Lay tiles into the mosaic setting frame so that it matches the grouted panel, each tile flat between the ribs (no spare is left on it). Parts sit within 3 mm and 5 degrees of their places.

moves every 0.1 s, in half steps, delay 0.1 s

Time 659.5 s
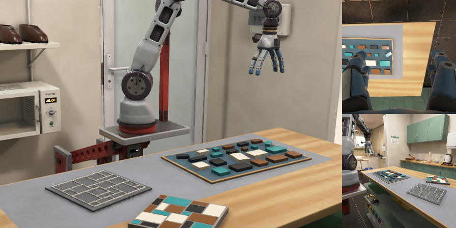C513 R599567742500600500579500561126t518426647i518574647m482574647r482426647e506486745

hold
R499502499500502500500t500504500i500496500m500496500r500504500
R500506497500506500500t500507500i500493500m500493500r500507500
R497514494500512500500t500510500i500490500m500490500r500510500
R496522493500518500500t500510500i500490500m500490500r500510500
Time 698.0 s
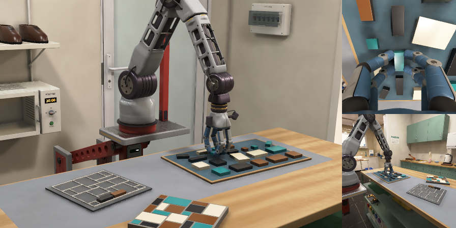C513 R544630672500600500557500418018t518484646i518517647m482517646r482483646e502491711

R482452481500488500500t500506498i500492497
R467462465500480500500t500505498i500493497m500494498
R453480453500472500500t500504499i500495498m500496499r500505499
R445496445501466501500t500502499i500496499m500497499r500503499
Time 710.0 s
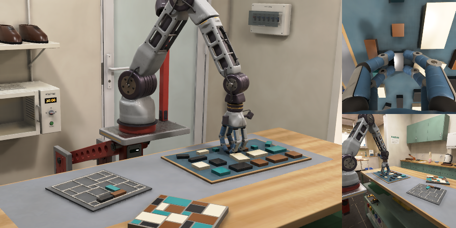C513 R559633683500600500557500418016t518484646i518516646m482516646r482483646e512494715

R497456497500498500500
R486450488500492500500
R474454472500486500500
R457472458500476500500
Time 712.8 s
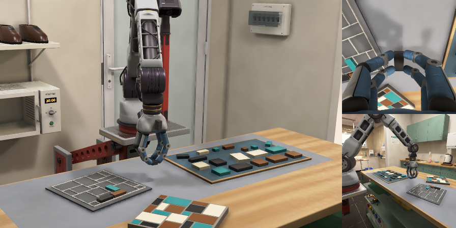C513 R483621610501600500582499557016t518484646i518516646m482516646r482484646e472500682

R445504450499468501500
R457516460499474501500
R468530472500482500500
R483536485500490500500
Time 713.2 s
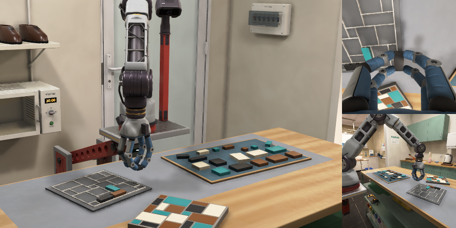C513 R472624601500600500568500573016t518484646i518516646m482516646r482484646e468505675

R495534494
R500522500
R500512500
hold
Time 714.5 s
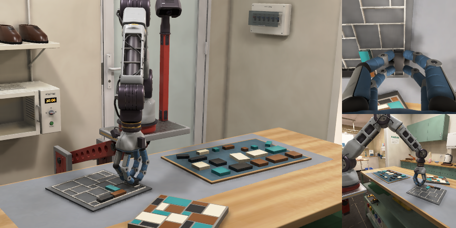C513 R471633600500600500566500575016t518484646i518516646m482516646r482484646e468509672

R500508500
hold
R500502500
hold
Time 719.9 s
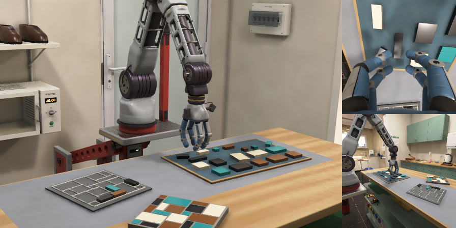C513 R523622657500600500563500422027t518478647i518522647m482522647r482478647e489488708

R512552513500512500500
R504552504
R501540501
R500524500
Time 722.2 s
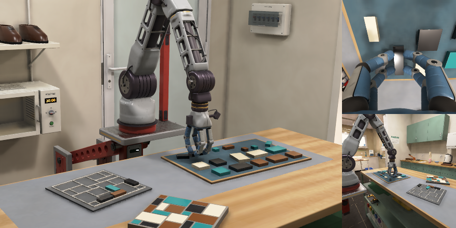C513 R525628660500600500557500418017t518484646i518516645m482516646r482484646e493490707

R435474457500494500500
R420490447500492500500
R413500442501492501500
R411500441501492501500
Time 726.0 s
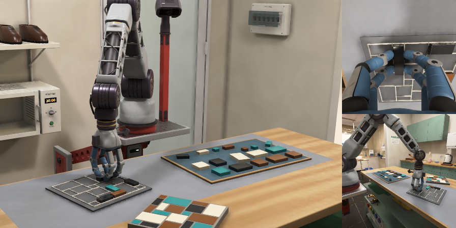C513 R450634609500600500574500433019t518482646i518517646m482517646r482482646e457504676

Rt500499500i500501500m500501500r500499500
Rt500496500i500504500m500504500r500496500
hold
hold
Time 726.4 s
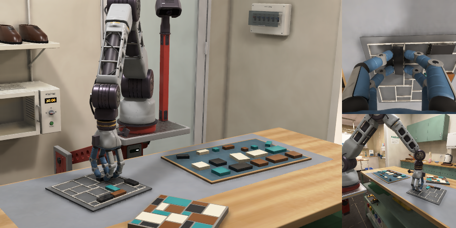C513 R450634609500600500574500433025t518479646i518520646m482520646r482479646e457504676

Ri500502500m500502500
Rt500499500i500502500m500502500r500499500
Ri500502501m500502501
Rr500499501
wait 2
R500492500
R500482500
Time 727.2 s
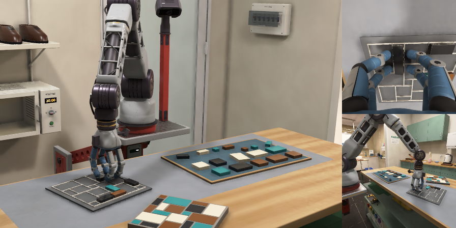C513 R450634609500600500574500433030t518477646i518523647m482523647r482477647e457504677

R499468501
R503458503
R517452515500504500500
R536458529500510500500
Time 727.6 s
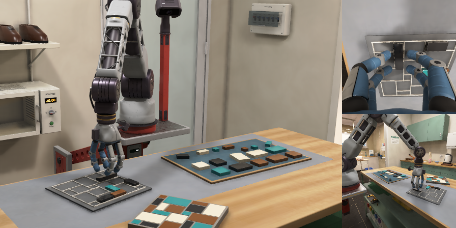C513 R451626610500600500574500433030t518477646i518523647m482523647r482477647e459500682

R554474548500518500500
R569490562501522499500
R576498569501524499500
R578500569500524500500
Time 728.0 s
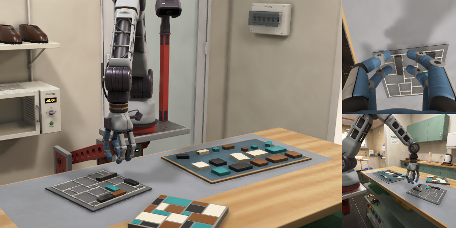C513 R463622621500600500565500424030t518477646i518523647m482523647r482477647e465493691

R578500569500524500500
R576502569501524499500
R576502572501524499500
R578500572501524499500
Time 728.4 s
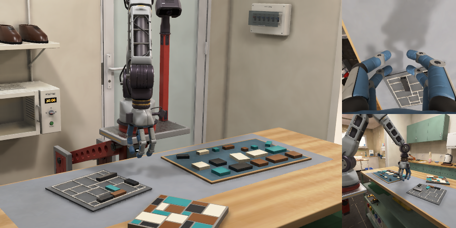C513 R478622634500600500552500414030t518477646i518523647m482523647r482477647e470490698

R578498569501524499500
R577498568501524499500
R576500569501524499500
R576500569500524500500
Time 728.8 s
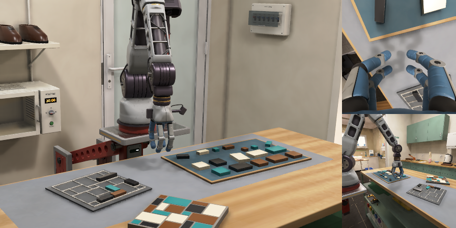C513 R496622651500600500533500406030t518477646i518523647m482523647r482477647e478486709

R573506566500522500500
R565514560501520499500
R543534540501514499500
R521550519
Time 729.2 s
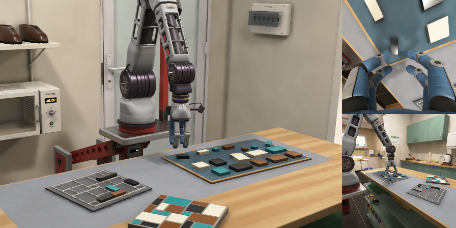C513 R511624664499600500518500402030t518477646i518523647m482523647r482477647e484485712

R507550504501502499500
R501540501
R500524500
R500512500
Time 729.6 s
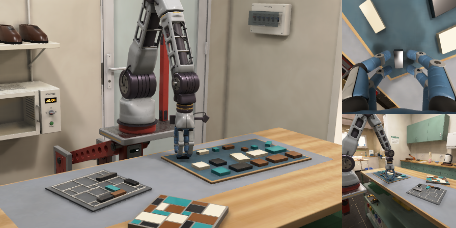C513 R512633666500600500517500401030t518477646i518523647m482523647r482477647e488488707

hold
hold
hold
Rt500503500i500497500m500496500r500504500
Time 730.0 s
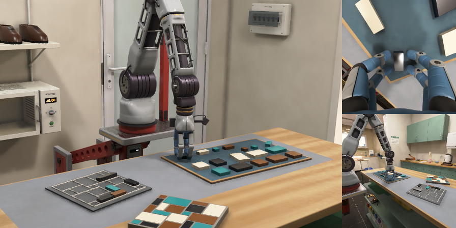C513 R512634666500600500517500401030t518477646i518523647m482523647r482477647e489489705

Rt500504500i500495500m500494500r500506500
hold
Rt500504501i500495500m500496500r500504500
Rt500503499i500496498m500495498r500505498
Rt500506498i500491497m500490496r500510496
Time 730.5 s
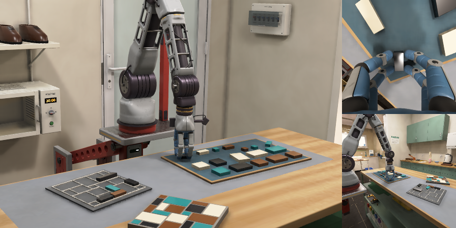C513 R512634666500600500517500401020t518482647i518518647m482518647r482482647e489489705

Rt500508496i500488495m500486494r500514494
Rm500487495r500513495
Rm500488496
Rt500506498
Ri500490497
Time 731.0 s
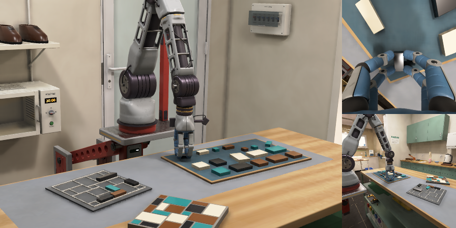C513 R512634666500600500517500401017t518483645i518516645m482516646r482484646e489489705

R500496500
R500486500
R499472499
R499460499
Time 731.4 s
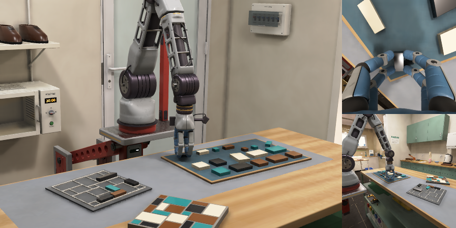C513 R512631666500600500517500401017t518483646i518516646m482516646r482484646e487488708

R490452493500504500500
R474452481500512500500
R450464464500520500500
R428482450500528500500
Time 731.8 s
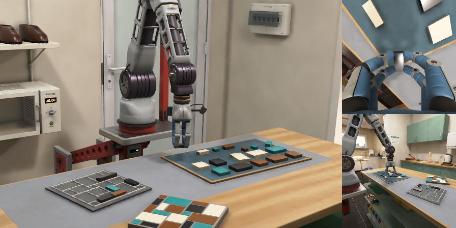C513 R508622663500600500511500401017t518483646i518516646m482516646r482484646e483485713

R414496441500534500500
R410500439500536500500
R411500441500536503500
R413502439500536503500
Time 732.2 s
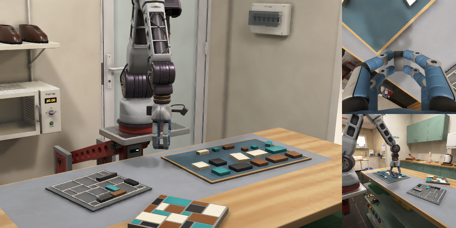C513 R488621649501600501483501401017t518483646i518516646m482516646r482484646e474486707

R413502439499534501500
R413502439499534501500
R413500439499536501500
R413500436499536501500
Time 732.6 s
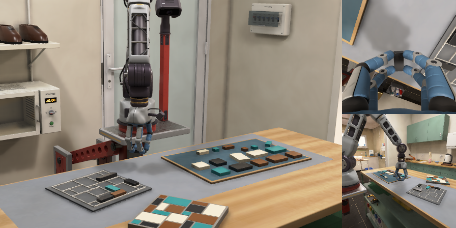C513 R470622636501600500458501409017t518483646i518516646m482516646r482484646e467489699

R414500438499534501500
R417500441501532501500
R428508450501528501500
R445522461499522501500
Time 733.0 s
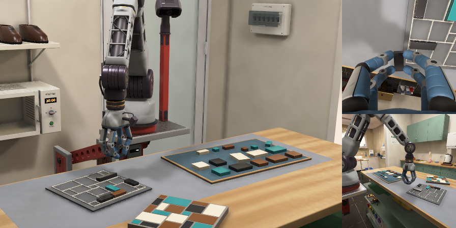C513 R454622625501600501440501420017t518483646i518516646m482516646r482484646e461493693

R467532476499514501500
R485536490
R496532498
R500520503
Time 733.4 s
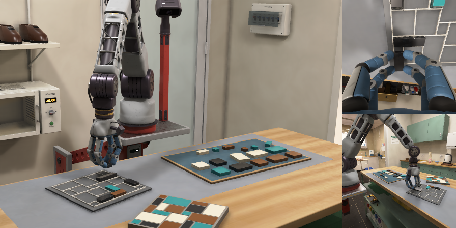C513 R448629620500600501433501426017t518483646i518516646m482516646r482484646e456498685

hold
hold
R501500499
hold
hold
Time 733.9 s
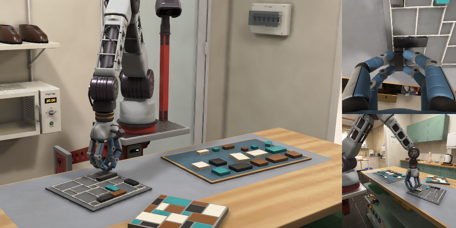C513 R448630620500600500433500426017t518483646i518516646m482516646r482484646e456498684

R500502500500502500500
R500504500
R500508500
R500510500
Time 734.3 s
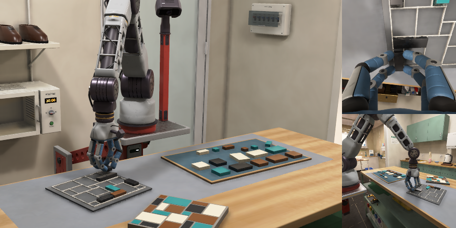C513 R448631620500600500432500426017t518483646i518516646m482516646r482484646e456499684

R500512500
R500510500
R500506500
R500504500
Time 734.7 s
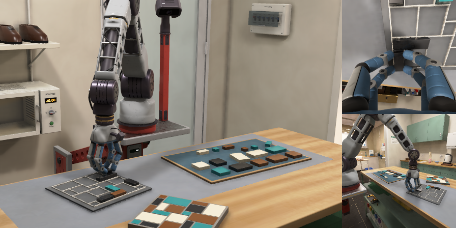C513 R448633620500600500432500426017t518483646i518516646m482516646r482484646e456500682

hold
hold
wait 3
R500502500
hold
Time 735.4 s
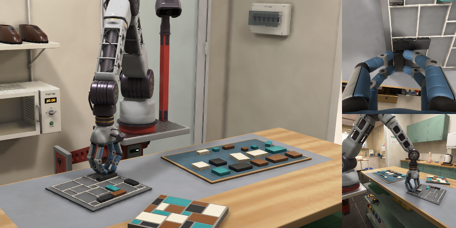C513 R448633620500600500432500426017t518483646i518516646m482516646r482484646e456500682

R500502500
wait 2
Rt500503499i500495498m500494498r500506498
Rt500501500i500499500m500499500r500501500
Rt500499500i500501500m500501500r500499500
hold
Rt500499500i500501500m500501500r500499500
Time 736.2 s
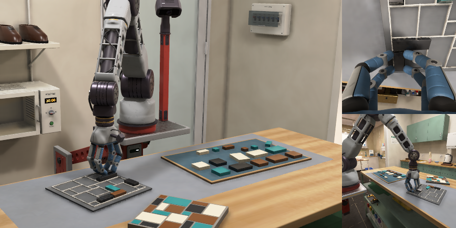C513 R448634620500600500432500426020t518482646i518517646m482518646r482482646e456500682

Rt500499500i500501500m500501500
Rt500496500i500504500m500504500r500496500
Rt500497500i500504500m500503500r500497500
Ri500503500
Ri500501500
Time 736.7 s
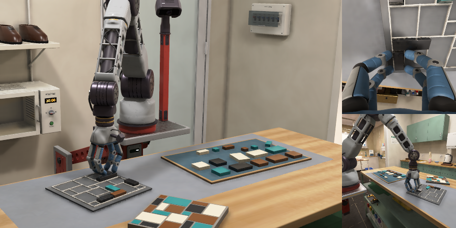C513 R448634620500600500432500426026t518478646i518520646m482521646r482479646e456500682

Rt500501500
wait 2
R500494500
R500486500
R500476500t500499500i500501500m500501500r500499500
R500470497500498500500t500498500i500502500m500502500r500498500
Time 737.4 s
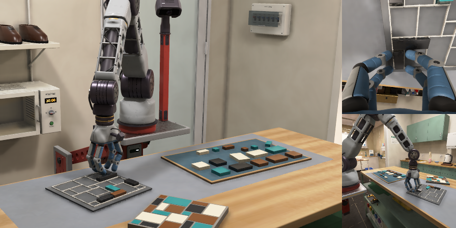C513 R448632620500600500432500426026t518479646i518521646m482521646r482479646e456499684

R500476497500490500500
R502488496500482500500
R500496494500478500500m500501500r500499500
R499498493500474500500
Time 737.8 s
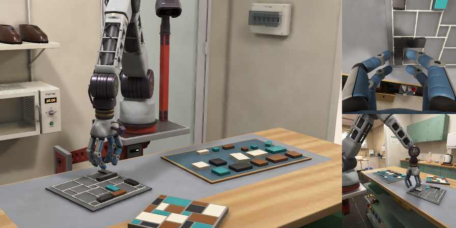C513 R448628620500600500438500422029t518477646i518523646m482523646r482477646e457498685

R497500491500470500500t500499500
R500500492500468500500
R500500492500466500500
R500500492500466500500
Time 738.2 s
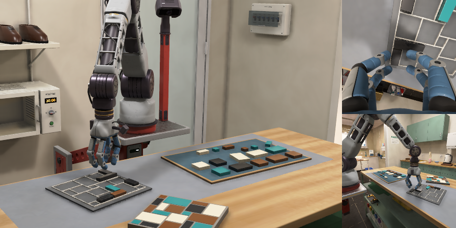C513 R448627618500600500456500410030t518477646i518523646m482523646r482477646e456498684

R499500490500466500500
R500500489500466500500
R500500489500466500500
R500500492500466500500
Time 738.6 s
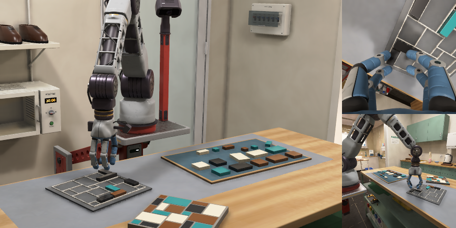C513 R448627616500600500483500401030t518476646i518523646m482523646r482477646e456499683

R500500492500466500500
R500500492500466500500
R499500490500466500500
R499500490500466500500
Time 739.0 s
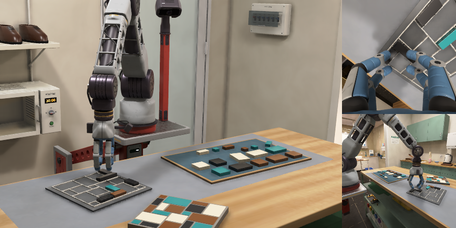C513 R448627614500600500508500400030t518476646i518523646m482523646r482477646e456500682

R500502492500466500500
R500500492500466500500
R500500492500466500500
R500500492500466500500
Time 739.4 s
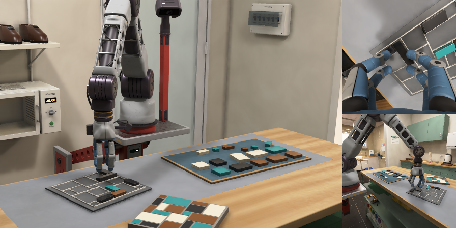C513 R448627612500600500533500406030t518476646i518523646m482523646r482477646e456501681

R500500489500466500500
R499500490500466500500
R500500492500468500500
R500500492500470500500
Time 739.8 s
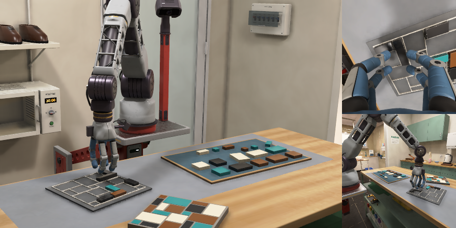C513 R447627610500600500556500417030t518476646i518523646m482523646r482477646e456502679

R500500492500472500500
R500502494500474500500
R500510497500480500500
R500520497500486500500
